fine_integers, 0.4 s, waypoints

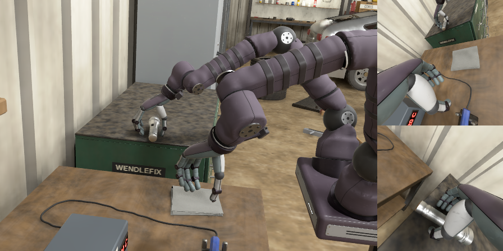R 739 -121 983, 0 0 -100, 98 17 0, 56, tips 15 6 140, 21 77 140, 4 77 140, -12 79 136, -27 81 121. L 510 384 1036, 0 0 -100, -70 71 0, 47, tips 15 -11 139, 21 -73 140, 4 -74 140, -12 -75 136, -27 -77 121. Camera 483 1233 1482, 8 -94 -32, -99 -11 7
73905,-12093,98265,-20193,-24062,17,5607,1523,627,13953,2090,7720,14037,408,7749,14015,-1247,7872,13603,-2728,8073,12082,50972,38435,103553,-11969,29026,-20,4744,1522,-1094,13917,2100,-7327,14011,412,-7350,14049,-1246,-7459,13604,-2725,-7664,12082

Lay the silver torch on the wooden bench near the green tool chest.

73925,-12098,98233,-20194,-24057,33,3110,1523,1827,13953,2092,6386,14055,409,6335,14020,-1250,6420,13611,-2730,6639,12089,50975,38427,103554,-11967,29026,-20,4744,1528,-1073,13915,2097,-7346,13993,413,-7307,14057,-1248,-7441,13600,-2727,-7647,12081
